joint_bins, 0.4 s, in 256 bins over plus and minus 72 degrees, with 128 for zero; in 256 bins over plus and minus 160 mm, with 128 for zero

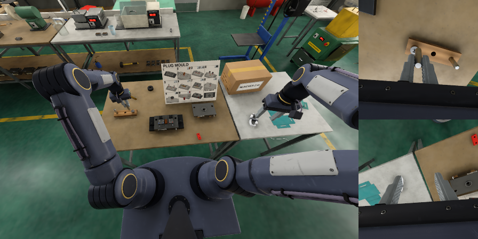R joints 18 -6 -12 109 -20 68 -9, 290 -427 318, 0 0 -100, 27 96 0, 58. L joints 0 48 -17 78 -10 52 7, 558 304 139, 0 0 -100, -21 98 0, 13. Torso joints 589. Base. Camera 39 -6 786, 50 -4 -86, -9 -100 0

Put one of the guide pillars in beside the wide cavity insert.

128 128 128 128 128 128 128 134 113 124 133 148 120 118 124 17 128 128 128 128
